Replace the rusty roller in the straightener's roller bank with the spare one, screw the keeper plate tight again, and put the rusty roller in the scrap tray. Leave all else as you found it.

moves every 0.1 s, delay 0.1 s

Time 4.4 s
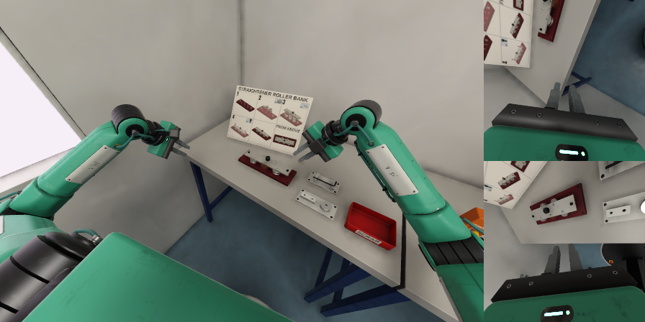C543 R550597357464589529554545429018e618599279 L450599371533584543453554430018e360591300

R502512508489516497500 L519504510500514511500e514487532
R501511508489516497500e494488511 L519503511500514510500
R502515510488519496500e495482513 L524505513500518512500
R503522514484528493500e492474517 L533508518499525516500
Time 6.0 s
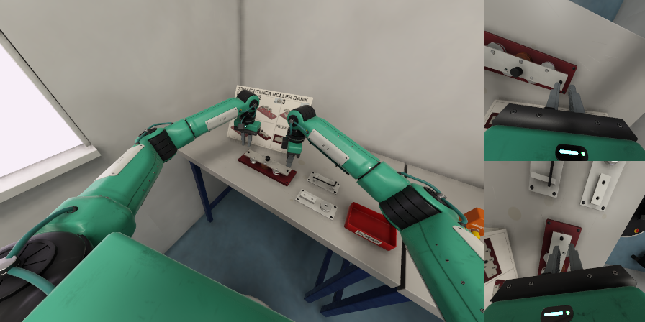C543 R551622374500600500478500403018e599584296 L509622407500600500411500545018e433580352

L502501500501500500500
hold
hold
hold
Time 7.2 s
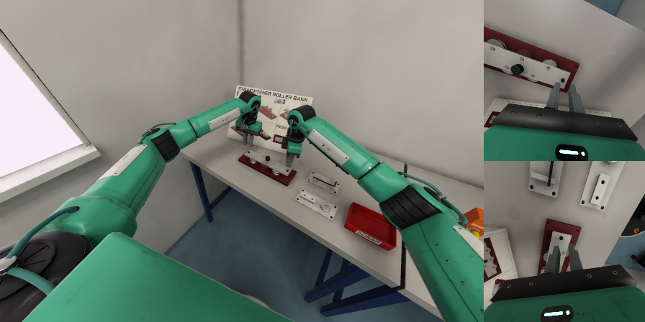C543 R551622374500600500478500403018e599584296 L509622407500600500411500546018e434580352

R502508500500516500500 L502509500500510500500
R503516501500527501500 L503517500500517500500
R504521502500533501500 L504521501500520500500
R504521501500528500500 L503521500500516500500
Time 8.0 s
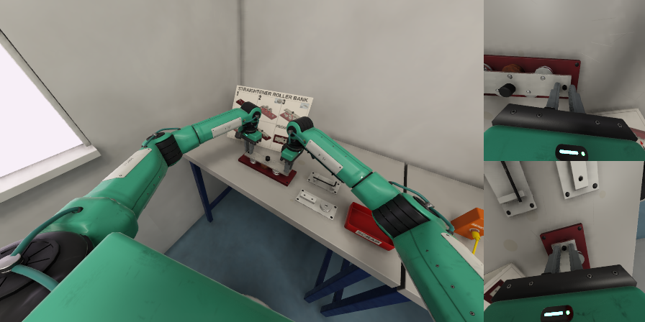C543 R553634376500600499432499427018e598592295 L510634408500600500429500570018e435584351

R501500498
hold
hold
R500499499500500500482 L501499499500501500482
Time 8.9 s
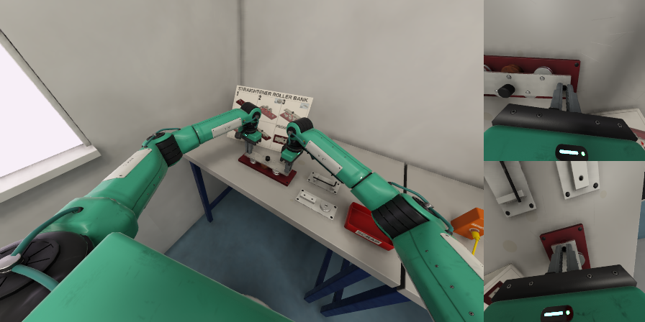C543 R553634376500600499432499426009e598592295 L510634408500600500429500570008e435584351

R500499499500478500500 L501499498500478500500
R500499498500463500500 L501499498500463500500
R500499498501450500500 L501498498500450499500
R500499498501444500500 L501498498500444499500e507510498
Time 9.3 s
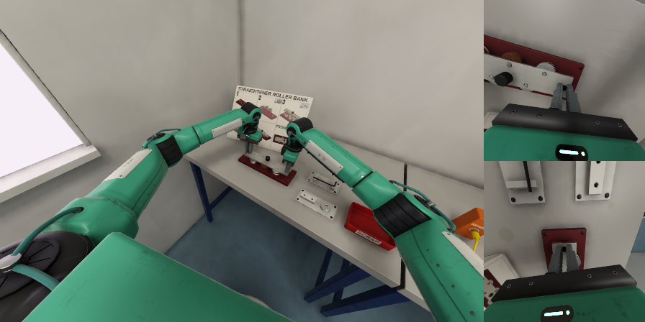C543 R553634376500600499467499405009e599589295 L510634408499600500407499536008e436585351

R500499498501444500500 L501498498500444499500
R500499498500444500500 L501498498500444499500
R500499498500444500500 L501498498501444499500
R500499498500444500500 L501498498501444499500
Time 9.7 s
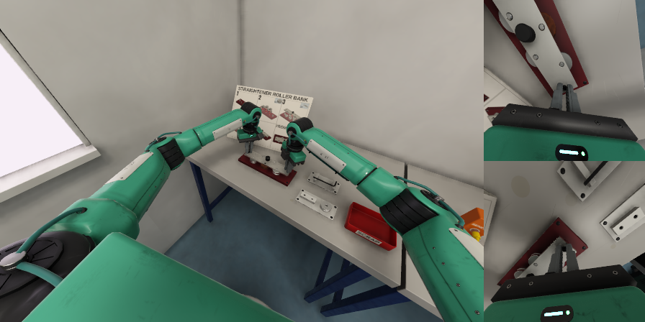C543 R553634376500600500548500412009e601585295 L510634408499600500411499455008e437588350

R500499498501443500500 L501498498501443499500
R500499498501443500500 L502498498500443499500e509510497
R500499498500444500500 L502498498501444499500
R500499498500444500500 L502498498501444499500
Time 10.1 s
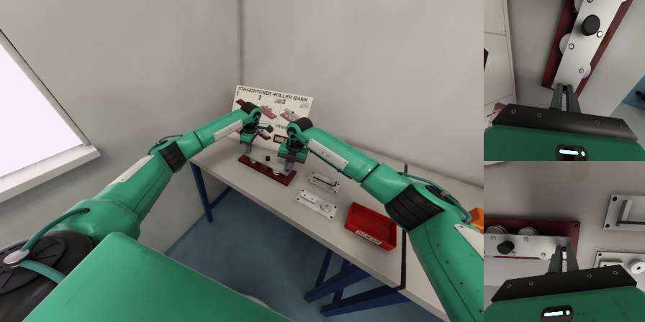C543 R553634376500600500599500488009e602581296 L510634408499600500485500401008e438592349

R500499498500444500500e498498501 L502498498501444499500
R500499498501444500500 L502498499501444499500
R500499498501444500500 L502498499501444499500e510511496
R500499498500444500500 L502498499501444499500
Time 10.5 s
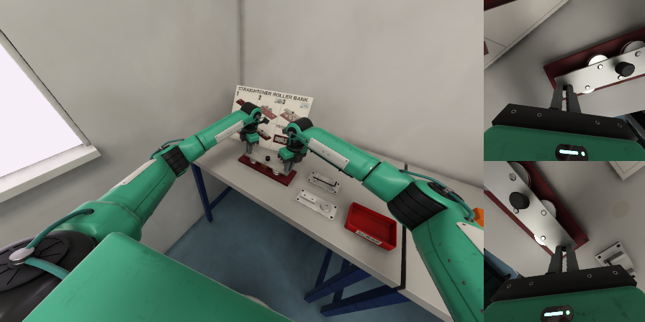C543 R553634376500600501582500557009e603580296 L510634408499600500555500417008e441596348

R500499498500444500500 L502498499501444499500
R500499498500444500500 L502498499501444499500
R500499498500444500500 L502498499501444499500e505503498
R500499498500443500500 L502498499501444499500
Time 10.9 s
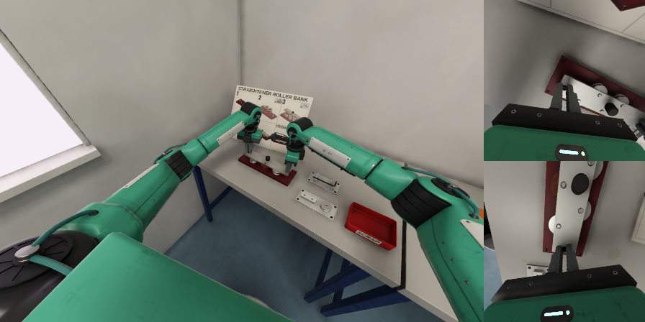C543 R553634376500600500502500600009e603577296 L510634408499600499600501495008e443599347

R500499498501443500500 L502498499501444499500e502498501
R500499498501444500500 L502498499501444499500
R500499498500444500500 L502498499501444499500e502497501
R500499498500444500500 L502498499501444499500
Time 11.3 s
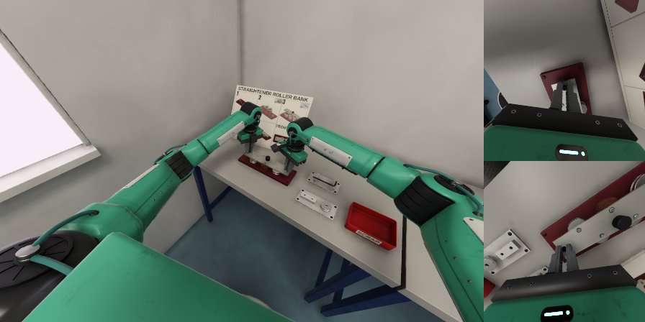C543 R553633376500600500435499576009e603575297 L510634408499600499578501563008e443599347

R500499498500444500500 L501498499501444499500e503500500
R500499498500444499500 L501498499501444499500e503500500
R500499498500445499500 L501498499501445499500
R500499498500454500500 L501498499501454499500
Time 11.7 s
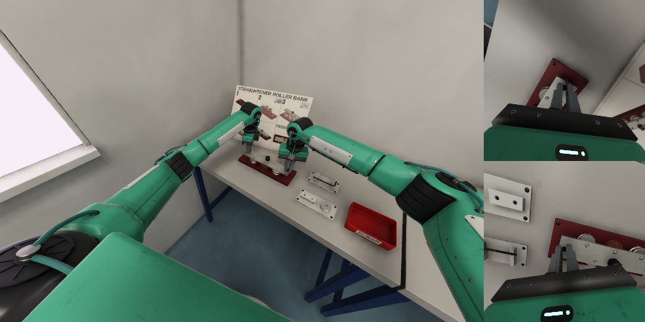C543 R553634376500600500400500492009e603573297 L510634408500600500495500600008e443600346

R500499498500466500500 L502498499501466499500
R500499498500481500500 L502498499501481499500
R500499498500493500500
hold
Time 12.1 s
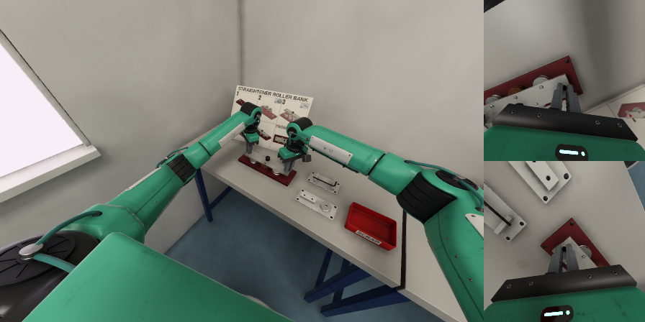C543 R553634376500600500408500461009e603572297 L510634408500600500463500593008e444602345

hold
L500499498500500500500
hold
hold
hold
L500499498500500500500
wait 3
R499499498500511500510 L500498498500512500510
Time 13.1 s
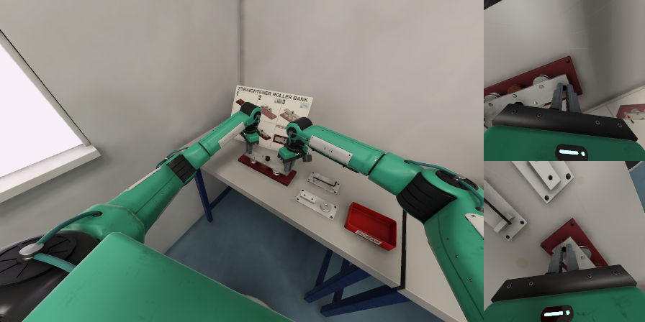C543 R553634376500600500408500461009e603572297 L510634408500600500463500593008e444602345

R499499498500524500507 L501498499500525500508
R499499499500540501500 L501498499500539500500
R501499499500552501500 L500499499500551501500
R501499499500557500500 L500499499500557501500
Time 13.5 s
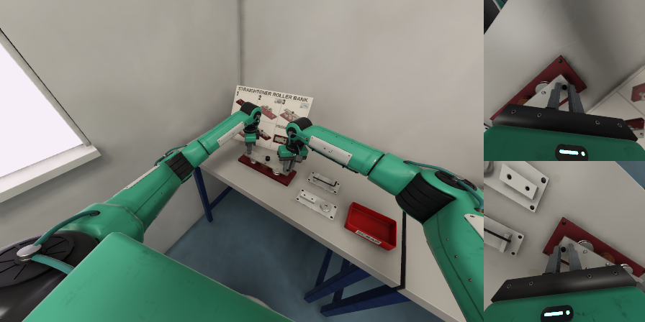C543 R553634376499600500401500514016e603573297 L510634408500600500517500599016e442599347

R500499499500559500500 L500498499500559500500
R500499499500559500500 L500498498499559500500
R501499499500558500500 L499498499500558501500
R501499498500559500500 L500499499500558501500e500493502
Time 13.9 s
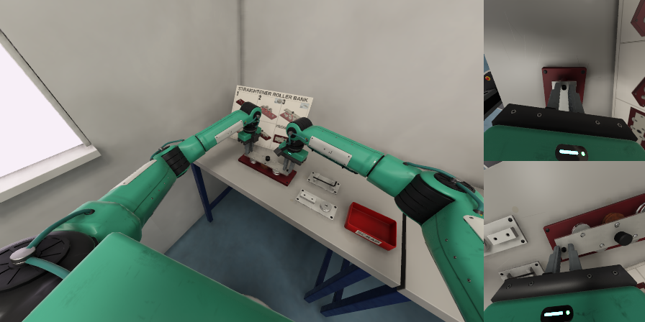C543 R553634376500600500447500585016e603575297 L510634408500600500586500551016e439594349

R500499498500559500500 L501499498500559500500
R500499499500558500500 L501499498499559500500
R500499499500558501500 L499499499500558500500
R501499499500559501500e497509500 L499499499500558500500
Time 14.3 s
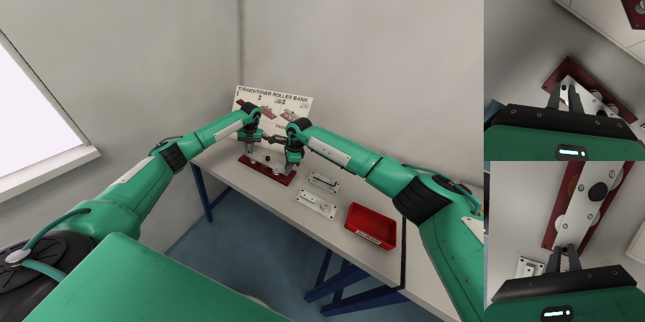C543 R553634376500600500530500595016e603576297 L510634408500600500594500466016e437590350

R501499499500559500500 L500499498500559501500
R500499498500559500500 L501498498500559501500
R500499498500558500500 L500498499500558500500
R501499499500558500500 L500499499499558500500
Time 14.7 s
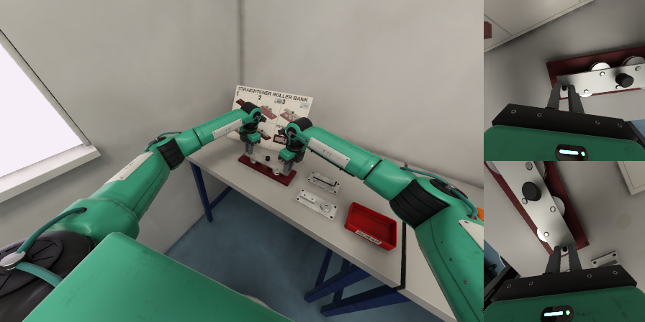C543 R553634376500600500596500527016e602579296 L510634408500600500524500403016e436586351

R501499499500558500500 L500499499500558500500
R500499498500559500500 L500498499500559500500
R500499498500559500500 L500499498500559501500e503497501
R500499499500559500500 L501498498500559501500
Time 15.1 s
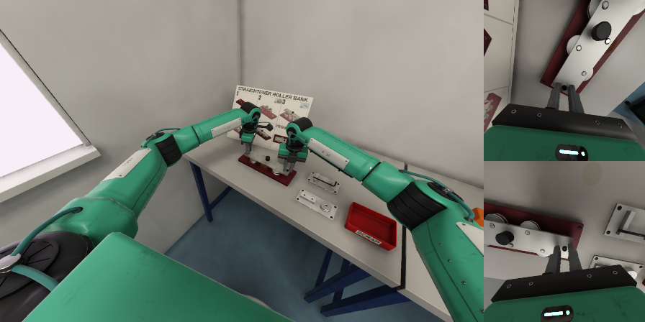C543 R553634376500600500588500453016e602581296 L510633408500600500450500413016e435584351

R501499499500558500500 L501499498500558500500
R501499499500558500500e494510500 L500498499500558500500
R500499498500557501500 L500499499499557501500
R500499498500548501500 L500499499500548501500
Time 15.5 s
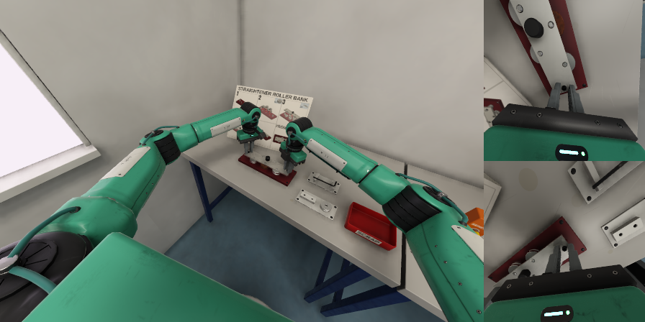C543 R553634376500600500522500402016e601585296 L510634408500600500402500481016e434581352

R501499499500536500500 L501498499500536500500
R501499499500520500500 L500498498500520500500
hold
hold
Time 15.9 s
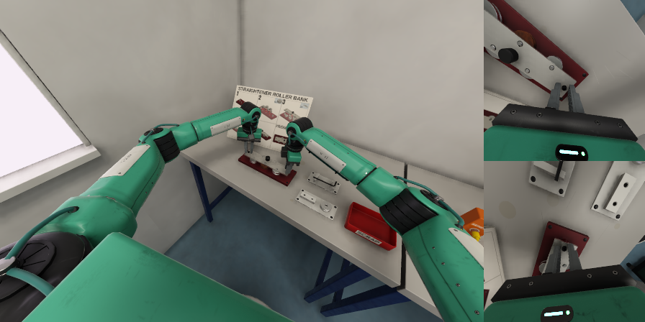C543 R553633376500600500488500401016e600586295 L510633408500600500401500515016e434580352

hold
R500499498500500500500
hold
L501499499
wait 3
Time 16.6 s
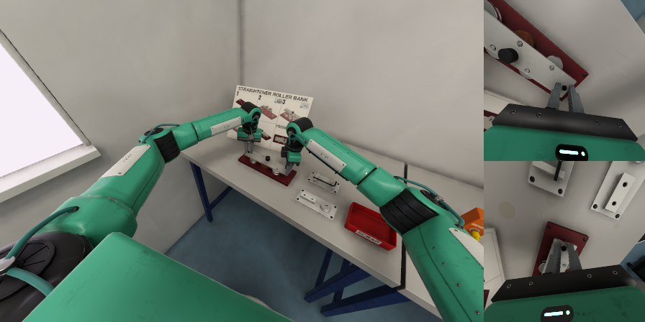C543 R553634375500600500488500401016e600586295 L510633408500600500401500515016e434580352

R500499499500489500484 L501499498500489500484
R500499499500476500500 L501499498500476500500
R500499498500460500500 L501499498500461500500
R500499498500448500500 L501499498500449500500
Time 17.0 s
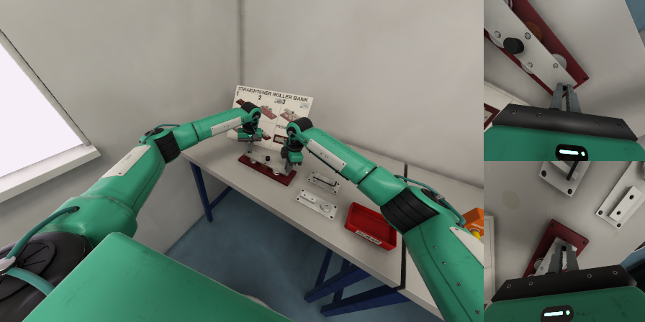C543 R553634376500600500532500405009e601585296 L510633408500600500404500472008e435581352

R500499499501443500500 L501499498501443499500
R500499499501442500500 L501499498501441499500e505510498
R500499499501442500500 L501499498500442499500
R500499499501441500500 L501499498500442499500
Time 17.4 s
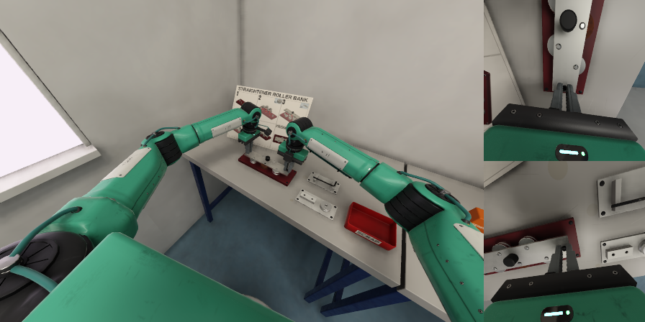C543 R553634376500600500588500453009e602581296 L510634408500600500450500413008e435584351

R500499499501441500500 L501499498500442499500
R500499499501441500500 L501499498500441499500
R499499499501441500500 L501499498500441499500
R499499499501441500500e497500502 L501498498501441499500
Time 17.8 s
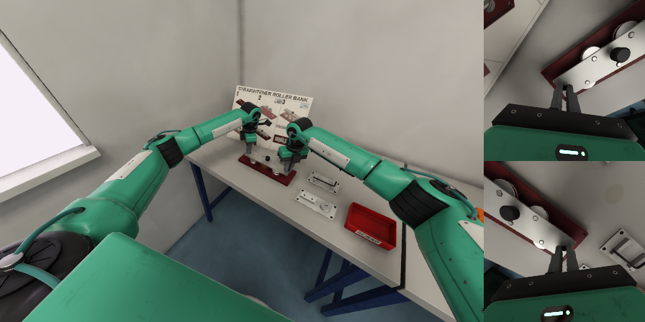C543 R553634375500600500593500537009e603578296 L510634408500600500534500406008e436586351

R499499499501441500500 L501498498501441499500
R499499499501441500500 L501498498500441499500e509511498
R498499499500442500500 L502498498500442499500
R498499499500442500500 L502498498500442499500
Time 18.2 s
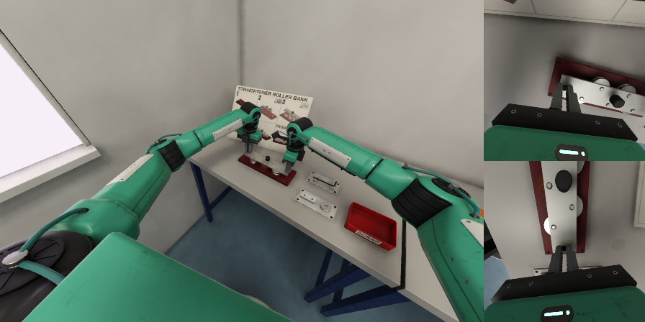C543 R553633376500600500532500595009e603577296 L510633408500600500594500466008e437590350

R498499499500441500500 L502498498500442499500
R498499498500441501500 L502498498501442499500
R498499498500441501500 L502498498501441499500
R498499498500441501500 L502498499500441499500
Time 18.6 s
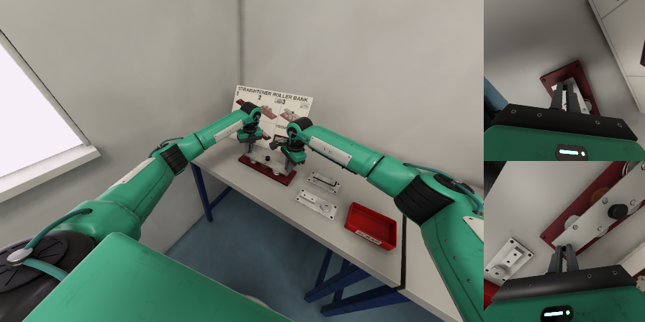C543 R553633376500600500448500585009e603574297 L510633408500600500587500550008e439594348

R498499498500441500500 L502498499500442499500e512511496
R498499497500442500500 L502498499501442499500
R498499497500441500500 L502498499501441499500
R499499497500443500500 L502498499501443499500
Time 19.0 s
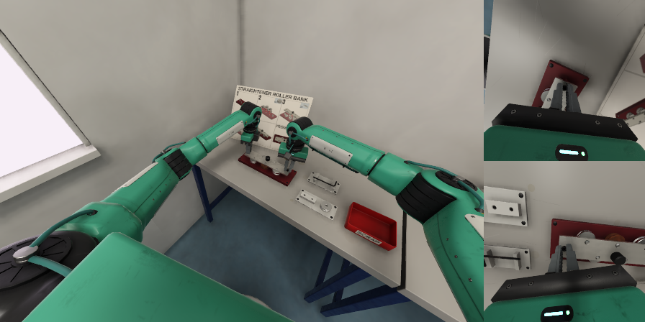C543 R553633376500600500400500504009e603573297 L510633408499600499507501600008e442598347

R499499497500452500500 L502498499501453499500
R499499497500464500500 L502498499501464499500
R499499497500480500500 L502498499501480499500
R499499497499493500500
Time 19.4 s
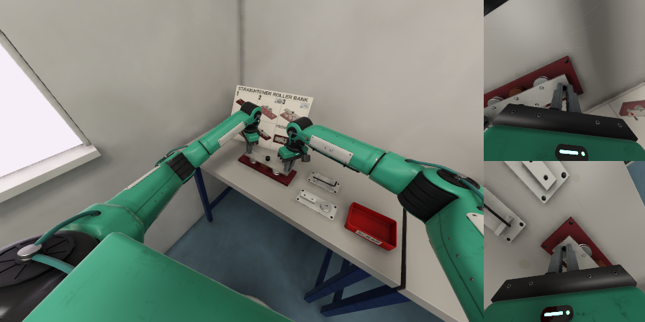C543 R553633376500600500408500461009e603572297 L510633408499600499464500593008e444601346

hold
hold
R501499498500500500500 L500499498500500500500
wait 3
R501499498500500500500 L500499498500500500500
hold
hold
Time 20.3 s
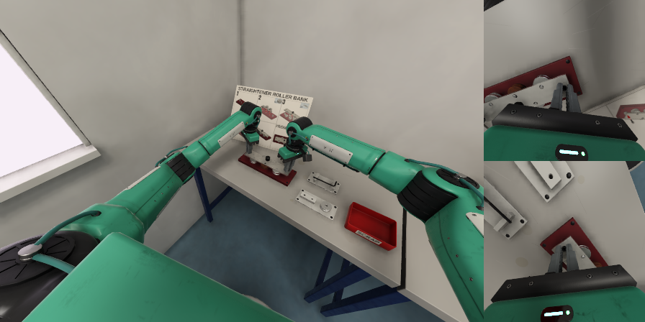C543 R553633376500600500409500460009e603572297 L510633408500600500463500593008e444601346

hold
R500499498500502500510 L501498498500502500510
R500499498500512500507 L501498498500512500508
R500499498500524500500 L502498499500524500500
R500499498500539501500 L501498499500539500500
R500499498500552501500 L500498499500551500500
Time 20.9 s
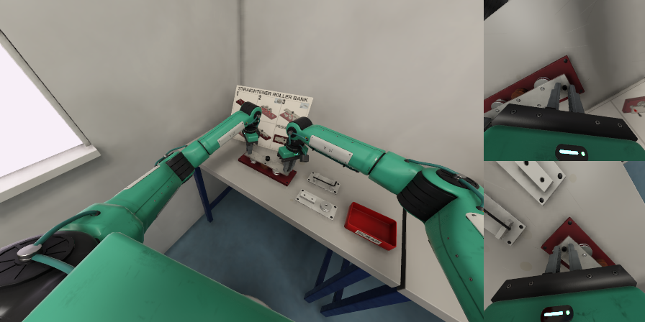C543 R553633376500600500400500493016e603572297 L510633408500600500497500600016e442599347

R500499499500557500500 L500499499500557500500
R500499499500558500500 L500499498500558500500
R500499499500559500500 L500498499500558500500
R500499498500559501500 L500498499500558501500
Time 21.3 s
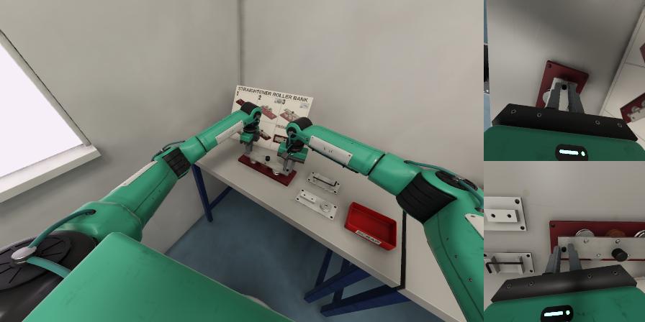C543 R553633376500600500423500563016e603573297 L510633408500600500566500575016e439594348

R500499499500558501500 L500499499500559501500
R501499499500558500500 L500499498500559500500e500494502
R500499498499559500500 L500499498500558500500
R500499498500559500500 L500499499500558500500
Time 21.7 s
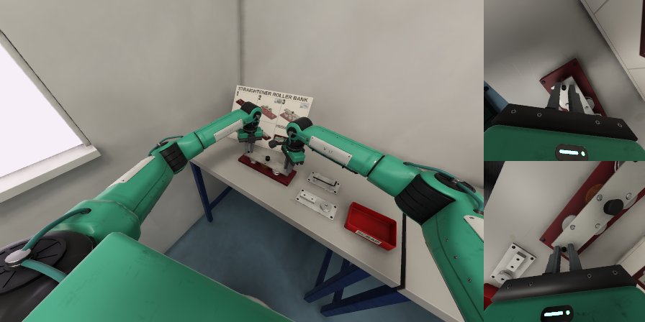C543 R553633376500600500499500600016e603575297 L510633408500600500600500498016e438591349

R501499499500558500500 L500498499500559500500
R501499499500558500500 L500499499500559501500
R500499499500559500500 L501499499500558501500
R500499498500559500500e496510500 L500499498500558500500
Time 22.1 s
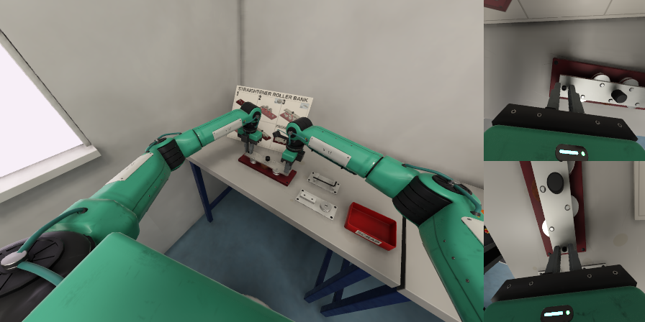C543 R553634376500600500582500557016e602576297 L510634408500600500554500416016e436587351

R500499498500558500500 L500498498500558500500
R500499498500558500500 L500498499500559500500
R501498499500559500500 L500498499499559501500
R501499499500559500500 L500499498499559501500
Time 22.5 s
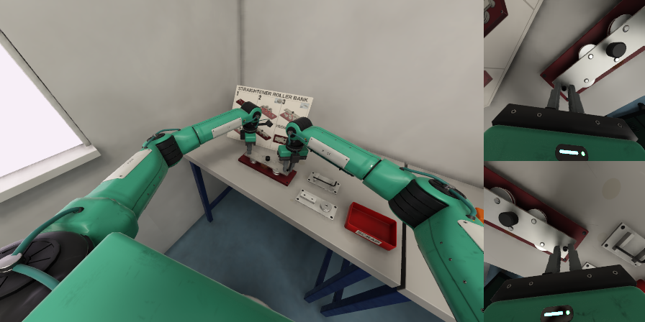C543 R553633376500600500599500484016e602580296 L510633408500600500481500402016e435583352

R500499499500559500500 L501498499500558500500e503497501
R500499498500559500500 L500499499500558500500
R501499498500559500500 L500500498500559501500
R501499499500556500500 L500499498500557501500
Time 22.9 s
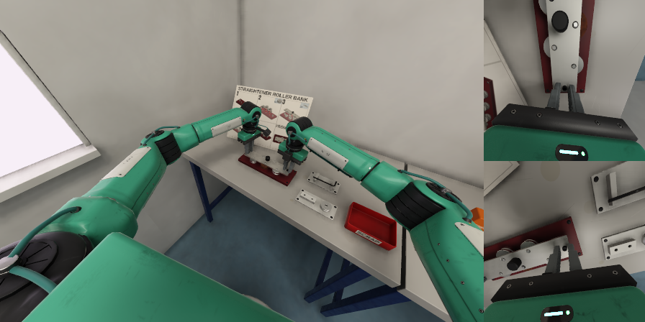C543 R553633376500600500551500414016e601582296 L510633408500600500413500452016e435581352

R501499499500547500500 L501498499500547500500
R500499498500536500500 L500498499500536500500
R500499498500520500500 L500499498500520500500
L500499498
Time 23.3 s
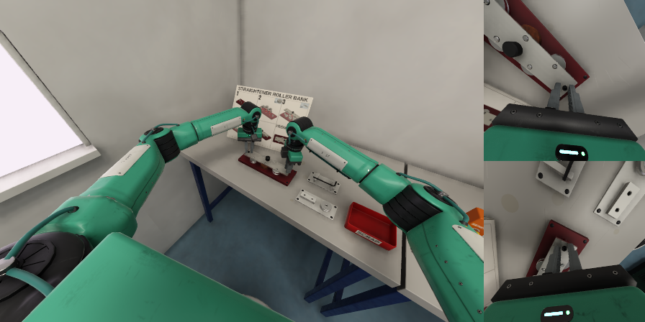C543 R553633375500600500490500400016e601584296 L510633408500600500401500513016e434579352

R501499499500501500500
hold
R500499499500498500484 L500499499500498500484
R500499499500489500500 L500499499500489500500
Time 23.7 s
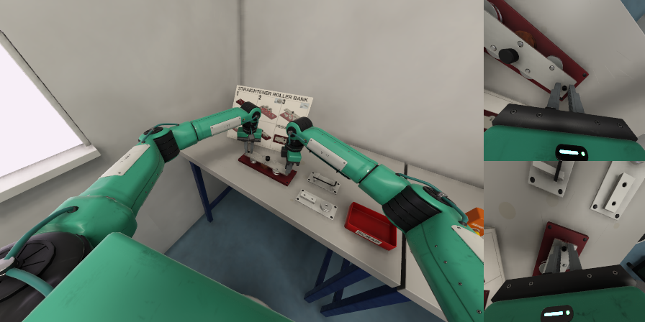C543 R553633376500600500488500401016e601584296 L510633408500600500401500515016e434579352

R500499499500477500500 L501499498500477500500
R500499498500461500500 L501499498500462500500
R500499498501448500500 L501498498500449500500
R500499499501442500500 L501498498500442500500
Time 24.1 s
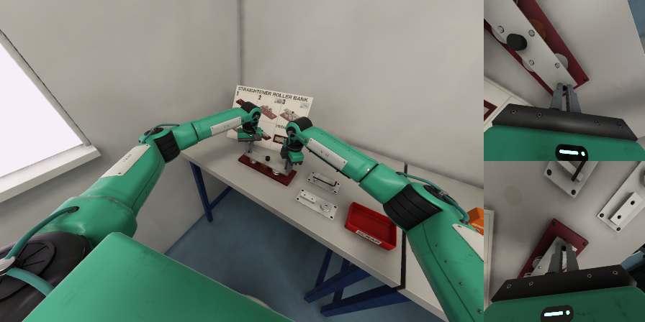C543 R553633376500600500541500409009e602582296 L510633408500600500408500462008e434580352

R500499499500441500500 L501498498500441499500e507509499
R500499499500441500500 L501498498501441499500
R500499499501442500500 L501498498501442499500
R500499499501442500500 L501498498500442499500
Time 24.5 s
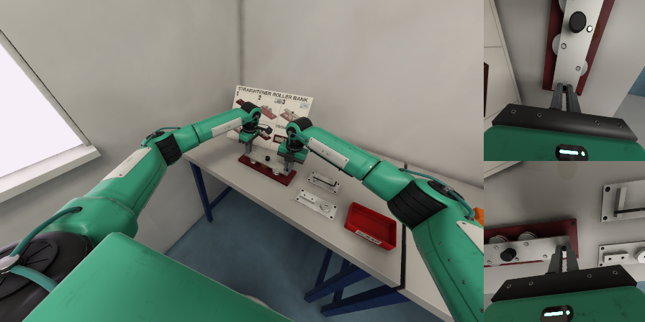C543 R553633375501600500596499473009e602579296 L510633408500600500470500405008e435584351

R500499499501441500500 L501498498500442499500
R499499499501441500500 L501498498500442499500
R499499499501442500500e498500501 L501498498500441500500
R499499499500442500500 L501498498500441500500e509510498
